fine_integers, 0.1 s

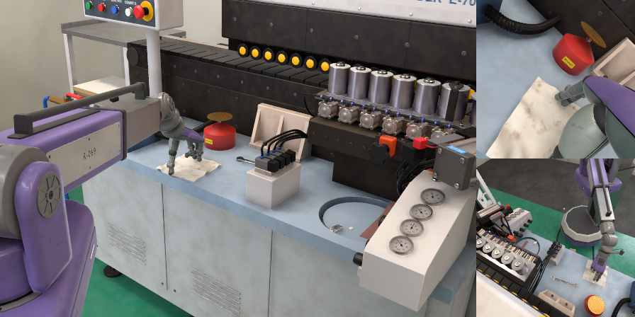R 304 751 49, 0 1 -100, 66 75 1, 93, tips 14 -11 122, 24 101 120, 6 103 123, -9 31 79, -18 32 70. Camera 297 -590 669, 11 90 -41, 99 -11 2
30440,75082,4870,-11054,-29398,-128,9310,1442,-1091,12153,2385,10148,11982,638,10320,12317,-866,3122,7851,-1808,3199,7006

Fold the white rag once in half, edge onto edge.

30036,74959,4670,-11470,-29334,-161,9310,1650,-788,12224,2381,10181,12011,635,10240,12341,-871,3109,7814,-1767,3163,6971
